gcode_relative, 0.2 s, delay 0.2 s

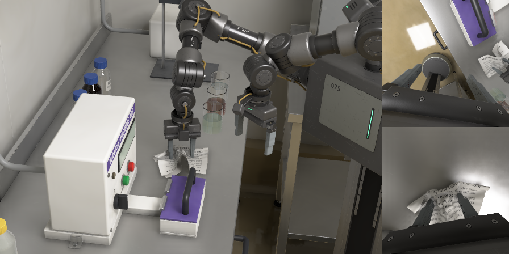R 464 -369 13, 0 0 -100, -89 46 0, 58. L 452 -60 219, 0 0 -100, 0 -100 0, 110. Camera 1494 998 1135, -53 -68 -51, -80 60 3

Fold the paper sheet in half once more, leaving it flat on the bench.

T1 G91 G1 X0.3 Y0.3 Z3.5 A0.0 B0.0 C0.0 S56.8
